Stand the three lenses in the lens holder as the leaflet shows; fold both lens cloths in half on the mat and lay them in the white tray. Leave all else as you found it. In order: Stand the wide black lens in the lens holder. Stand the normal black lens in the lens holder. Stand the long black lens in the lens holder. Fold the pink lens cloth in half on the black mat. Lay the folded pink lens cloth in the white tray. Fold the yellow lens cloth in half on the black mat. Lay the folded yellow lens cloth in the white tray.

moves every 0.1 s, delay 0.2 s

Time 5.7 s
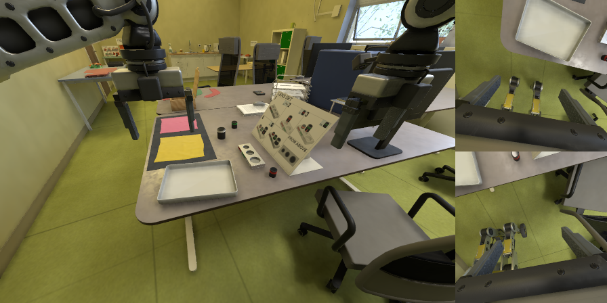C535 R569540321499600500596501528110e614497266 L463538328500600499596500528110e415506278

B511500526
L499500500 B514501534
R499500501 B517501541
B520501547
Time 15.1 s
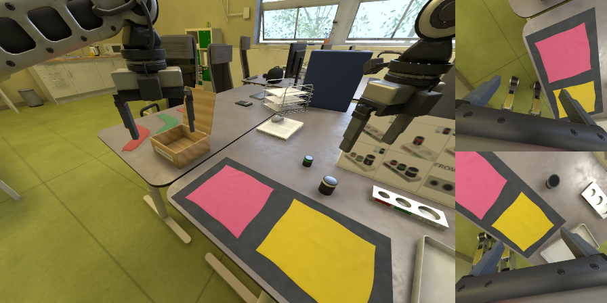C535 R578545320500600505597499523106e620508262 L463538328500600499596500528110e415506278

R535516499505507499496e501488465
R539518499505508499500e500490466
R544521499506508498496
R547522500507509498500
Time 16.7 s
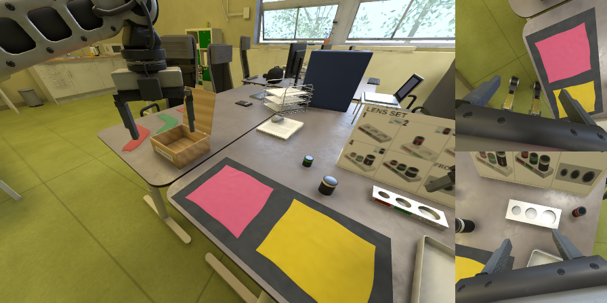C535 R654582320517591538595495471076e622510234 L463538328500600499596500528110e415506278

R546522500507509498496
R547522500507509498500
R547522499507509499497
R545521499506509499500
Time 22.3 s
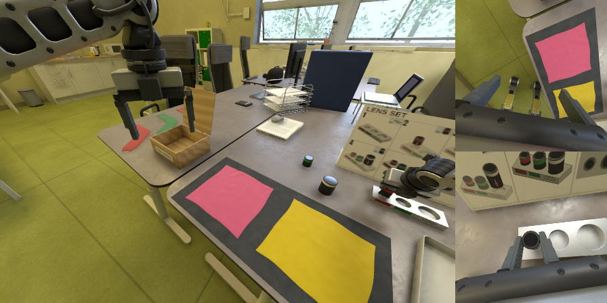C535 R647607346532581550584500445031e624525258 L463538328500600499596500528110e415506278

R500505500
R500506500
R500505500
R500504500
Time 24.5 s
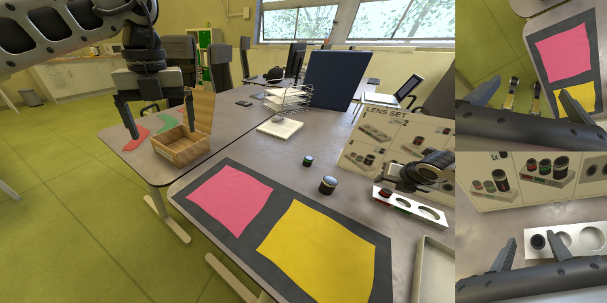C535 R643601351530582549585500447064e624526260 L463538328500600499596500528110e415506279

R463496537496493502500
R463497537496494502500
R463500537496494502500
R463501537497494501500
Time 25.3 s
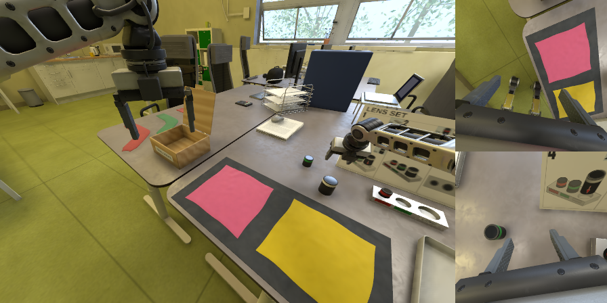C535 R611600383517589543593500464069e609539291 L463538328500600499596500528110e415506278

R474502524498496501500
R483501515499497501500
R492500508
hold
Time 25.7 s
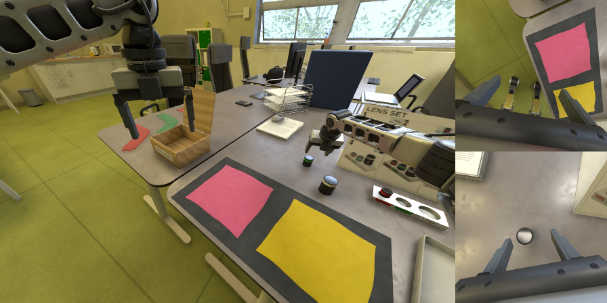C535 R598600395512591540596500471072e597541303 L463538328500600499596500528110e415506278

hold
hold
hold
R500505500500500500503
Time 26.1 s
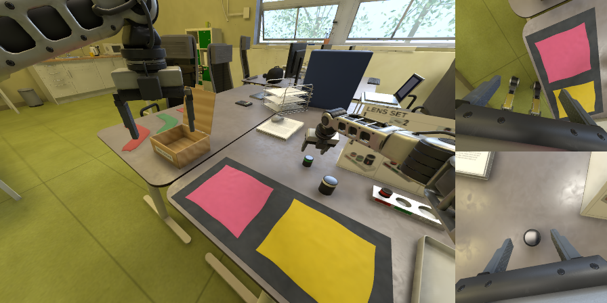C535 R597600396511591540596501472072e596541303 L463538328500600499596500528110e415506278

R500510500500500500492
R500517500
R500522500500500500481
R499523500
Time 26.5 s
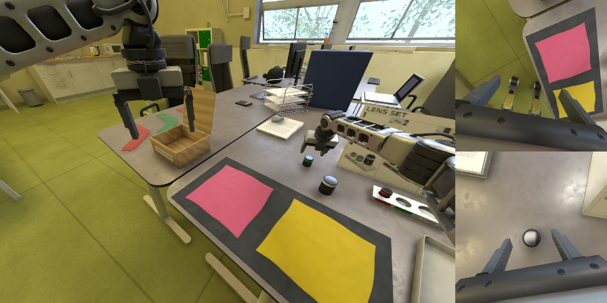C535 R597604396511591540596501472064e595543304 L463538328500600499596500528110e415506278

R500520500500500500496
R500514501
R500509500
R500504500
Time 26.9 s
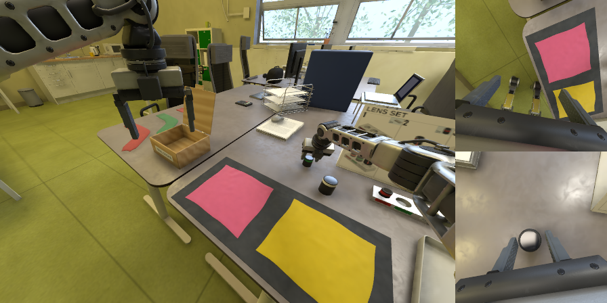C535 R597613396511591539596501472052e592547304 L463538328500600499596500528110e415506278

hold
hold
R500500500500500500478
hold
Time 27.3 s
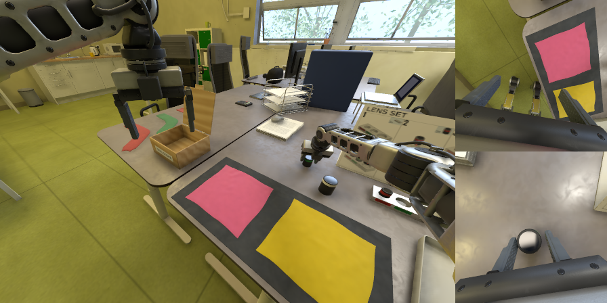C535 R597614397511591540596501472052e592547305 L463538328500600499596500528110e415506278

R500500500
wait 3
R500494500
R501485499
R502472499
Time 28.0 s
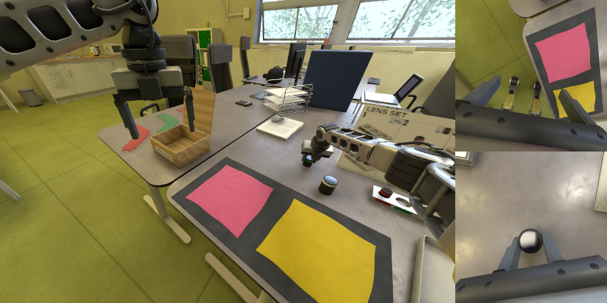C535 R597614396511591540596501472039e592547304 L463538328500600499596500528110e415506278

R504464497
R510466491
R517474483500499500500
R526485474500497500500
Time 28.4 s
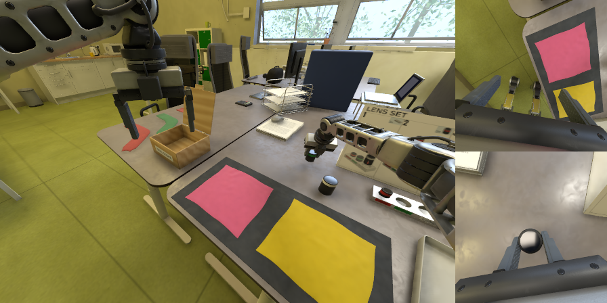C535 R598601395511591540596501472039e598542301 L463538328500600499596500528110e415506278

R534495467499497500500e531489468
R538499464499497500500
R538499463500497500500
R538500462500497500500
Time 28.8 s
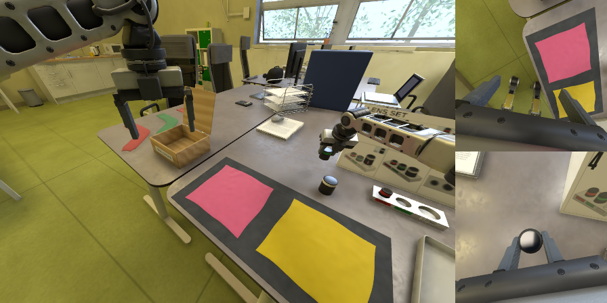C535 R610596383510591540597500475039e611537288 L463538328500600499596500528110e415506278

R539500462500496501500
R539500463500496501500
R539500463500497500500
R539500463499497500500
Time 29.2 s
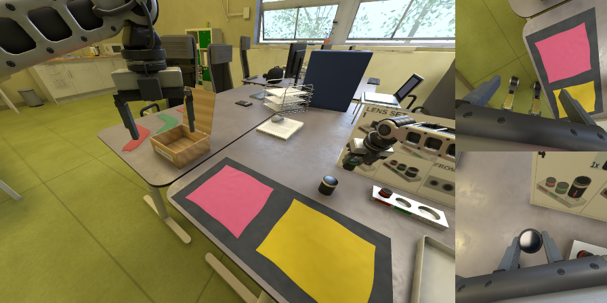C535 R627596367507591541598501481039e620531272 L463538328500600499596500528110e415506278

R538500463499497500500
R538500463500497500500
R538500464500497500500e504492476
R532505470500497500500
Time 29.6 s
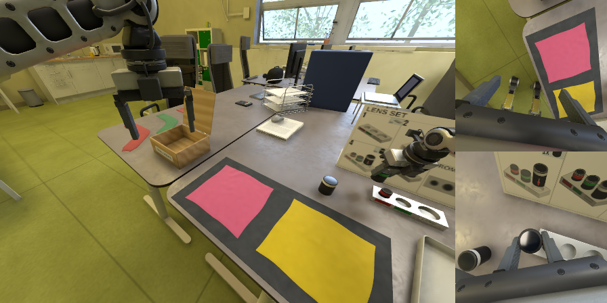C535 R644596351505591541599501485039e624525260 L463538328500600499596500528110e415506278

R524512477
R514518487
R507521494500500499500
R502519498
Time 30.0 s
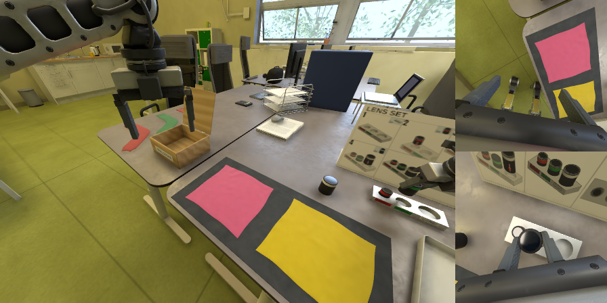C535 R657600338504591541599501489039e624524255 L463538328500600499596500528110e415506278

R501512499
R500505499
hold
hold
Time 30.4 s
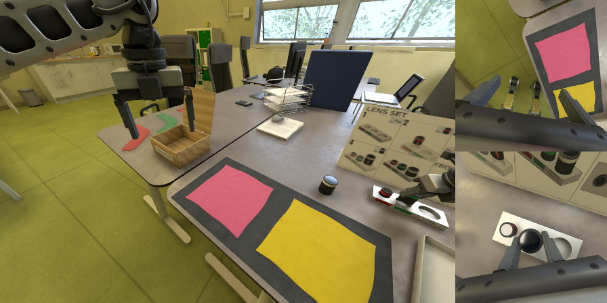C535 R658607338504591541599500489039e624525257 L463538328500600499596500528110e415506278

hold
R499500500
R498501500
R499502500
R499503500
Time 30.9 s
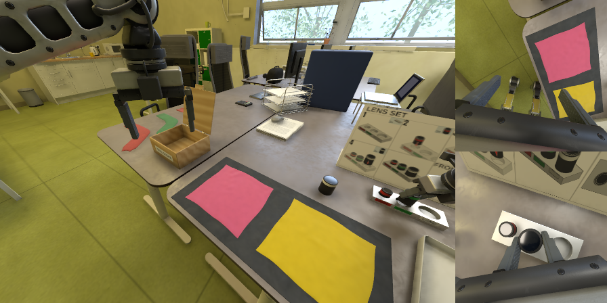C535 R657607337505591541599500489039e624525257 L463538328500600499596500528110e415506278

R499504500
R500504500
R500504500
R500505500
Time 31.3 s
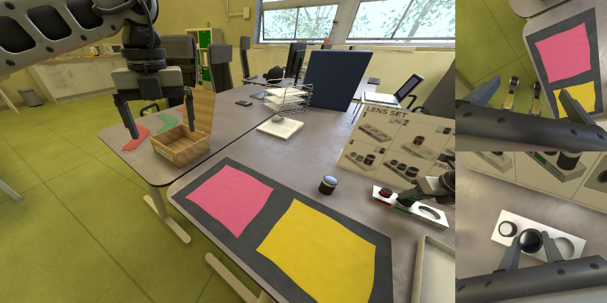C535 R657609337505591541599500489039e624526258 L463538328500600499596500528110e415506278

R500505500
R500504500
R500504500
R500504500
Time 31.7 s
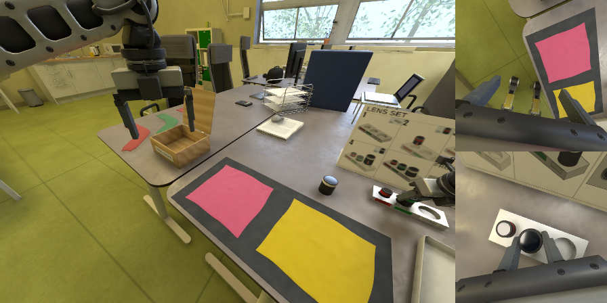C535 R657611337504591541599500489039e624526259 L463538328500600499596500528110e415506278

R500503500
hold
hold
R500501500500500500514
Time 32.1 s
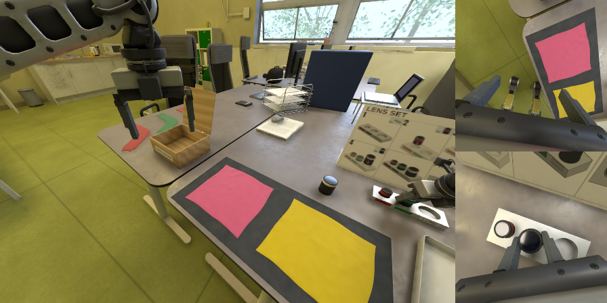C535 R657612337504591541599500489039e624527259 L463538328500600499596500528110e415506278

R500501500500500500513
hold
hold
R500499500
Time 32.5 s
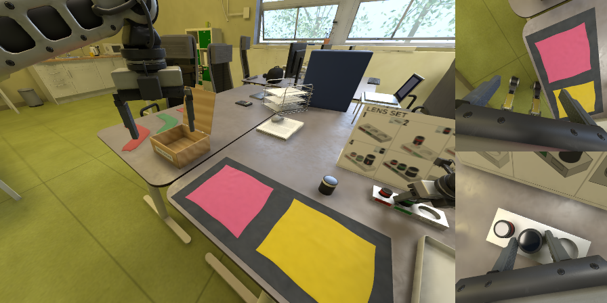C535 R657612338505591541599500489052e624527259 L463538328500600499596500528110e415506278

R500495500
R500489500500500500506
R499481500
R496474501499499500511
R486474503498498500500
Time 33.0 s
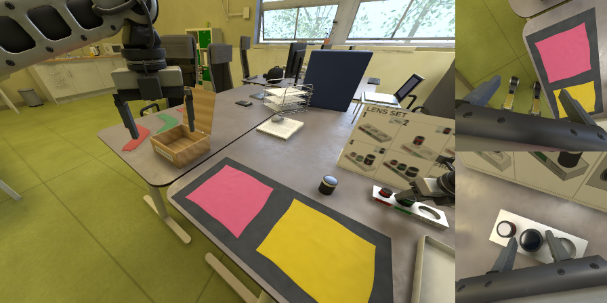C535 R657607338505591541599500489058e624525257 L463538328500600499596500528110e415506278

R476479507498497500507
R465485510497496500500
R457488513496496500506
R455491514495495500500
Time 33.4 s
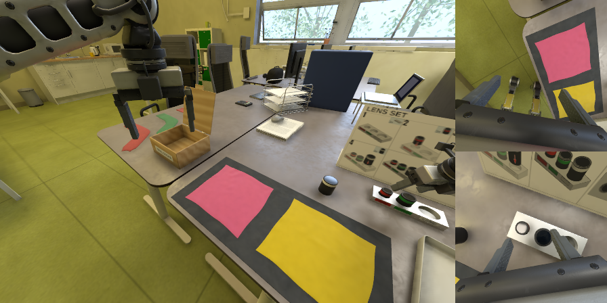C535 R647598340503592538600500493072e624522255 L463538328500600499596500528110e415506278

R454493514495495501503
R454495514495495501500
R453498515495495500500
R453501514495495500500
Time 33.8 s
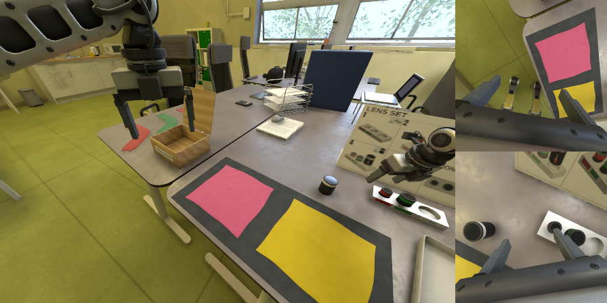C535 R627594346500595531600500500081e624524259 L463538328500600499596500528110e415506278

R453503513495495500500
R455504513496495500500
R460504512496495501504
R471503509497496501500
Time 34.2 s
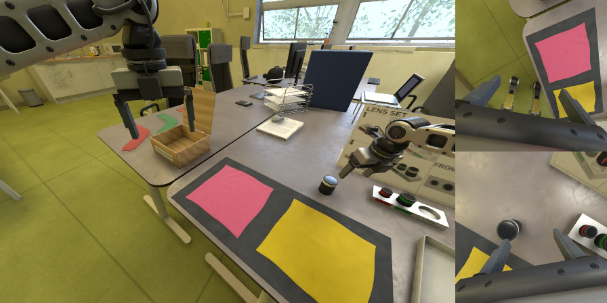C535 R607595352499597524600500508081e621530269 L463538328500600499596500528110e415506278

R483501506498498500497
R492500502
hold
hold
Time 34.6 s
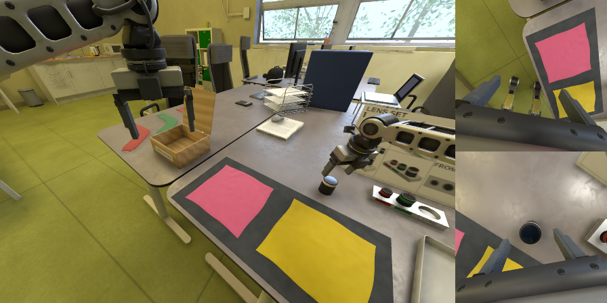C535 R598596355498598521599500511082e619533275 L463538328500600499596500528110e415506278

hold
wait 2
R500505500500500500503
R501511500500500500491
R500518500
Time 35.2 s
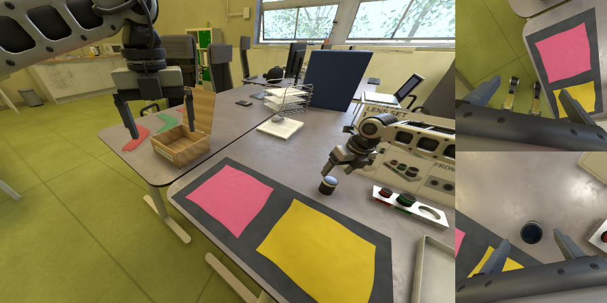C535 R598597355497598521599500511085e619533275 L463538328500600499596500528110e415506278

R500523501500500500485
R500524501
R500521500501500500497
R500516499
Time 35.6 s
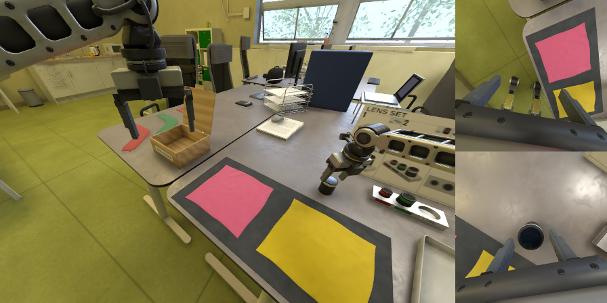C535 R598606355497598521599500511065e618535276 L463538328500600499596500528110e415506278

R500509500500500500500
R500504500
hold
hold
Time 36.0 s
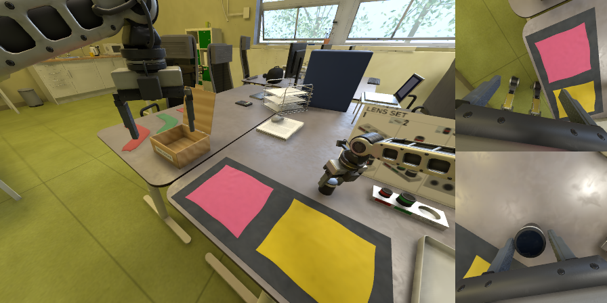C535 R598611355497598521599500511062e618536277 L463538328500600499596500528110e415506278

R500500500500500500478
hold
hold
hold
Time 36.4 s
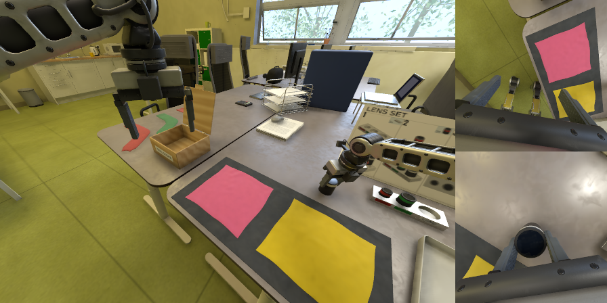C535 R598611355497598521599500511049e618536277 L463538328500600499596500528110e415506278

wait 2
R501494500
R501486500
R502473500
R503463498
R508462497
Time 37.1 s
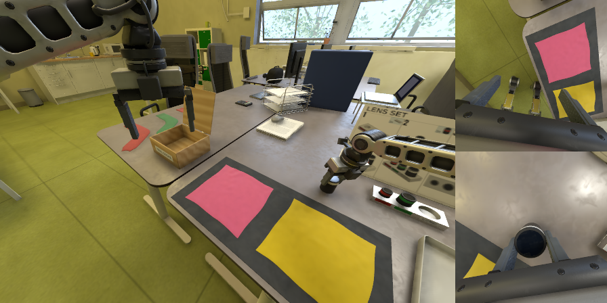C535 R598605355497598521599500511049e618535276 L463538328500600499596500528110e415506278

R515468494
R527479489
R539490484
R547497482
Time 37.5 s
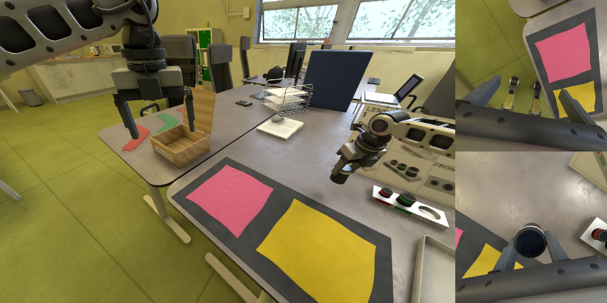C535 R605591352497598521599500511049e621530270 L463538328500600499596500528110e415506278

R550499481
R550499481e505493482
R550500481
R549500481
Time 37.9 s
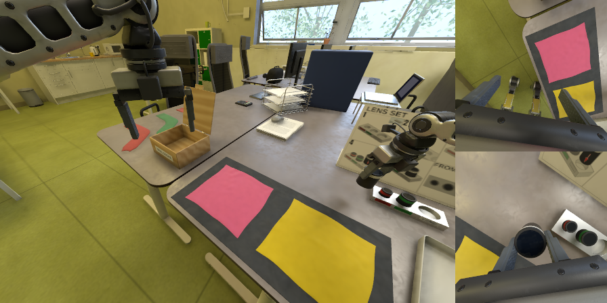C535 R627591344497598521599501511049e623525261 L463538328500600499596500528110e415506278

R550500480
R549500481
R549500481
R548501481
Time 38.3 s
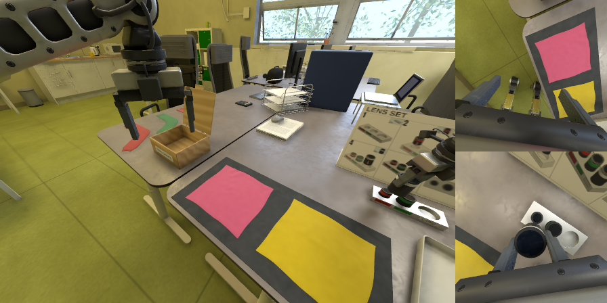C535 R648591335497598521599501511049e624524258 L463538328500600499596500528110e415506278

R544503483
R533510488
R521517492
R511521496
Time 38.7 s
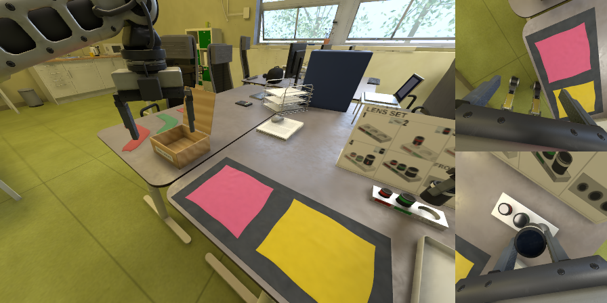C535 R667594328497598521599501511049e623526261 L463538328500600499596500528110e415506278

R505522498
R502517499
R501510499
R500504499
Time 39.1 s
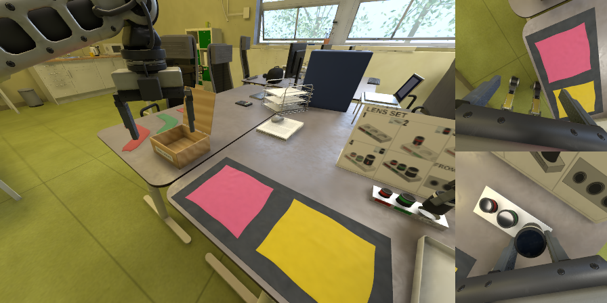C535 R670603327497598521599501511049e622529266 L463538328500600499596500528110e415506278

R500501500
hold
hold
hold
R499500499
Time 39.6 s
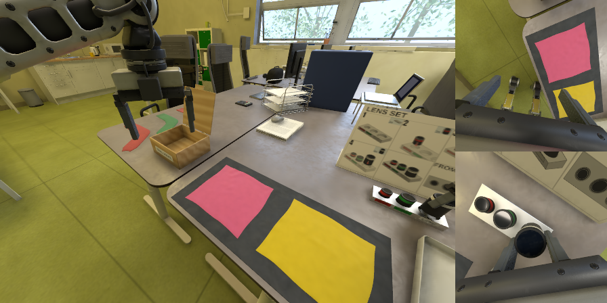C535 R670604327497598521599500511049e622530266 L463538328500600499596500528110e415506278

R498500498
R498502498
R499503499
R500504500
R500504501
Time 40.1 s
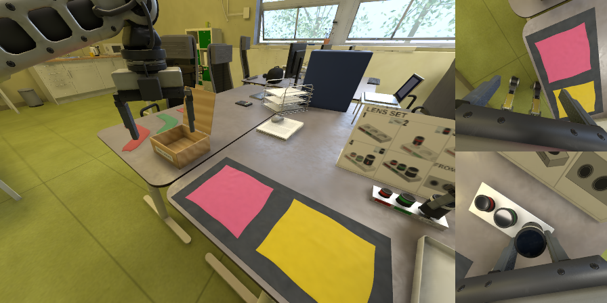C535 R669605326497598521599500511049e622529265 L463538328500600499596500528110e415506278

R500504500
R500504500
R500504500
R500505500
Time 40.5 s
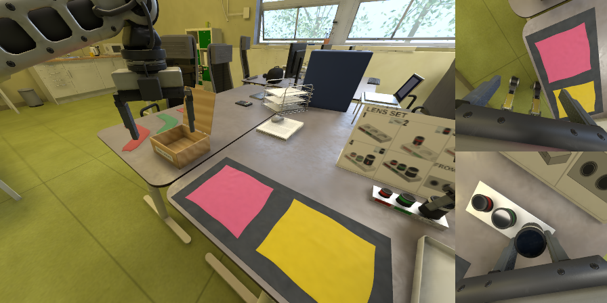C535 R669607326497598521599500511049e622530266 L463538328500600499596500528110e415506278

R500504500
R500503500
R500502500
hold
